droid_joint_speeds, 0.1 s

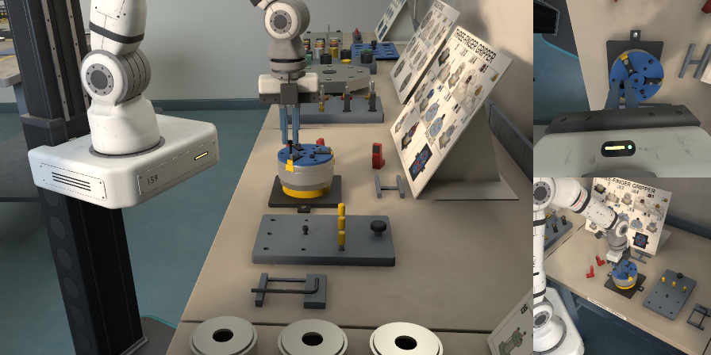R joints -14 13 130 0 38 -109, 430 90 119, -1 -1 -100, 84 54 -1, 9. Torso joints 524. Base. Camera 981 -771 468, -53 75 -39, 83 56 -5

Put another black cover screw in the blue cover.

[0.00, 0.07, 0.06, 0.00, -0.13, 0.00, 1.00, 0.000, 0.000, 0.000, 0.00]
